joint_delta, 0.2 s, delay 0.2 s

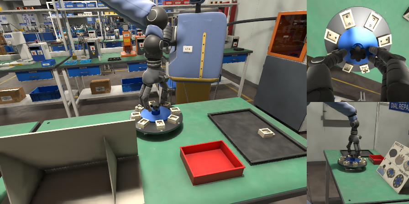R joints 127 30 -127 113 -63 22 -150, 709 -155 122, 0 0 -100, 75 -66 0, 61, tips 0 -42 176, 15 41 178, -15 42 178. Torso joints 555. Camera 1352 16 473, -86 -24 -46, -25 97 -4

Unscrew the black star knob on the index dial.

R473517543497460489941501t500500500i500500500m500501500
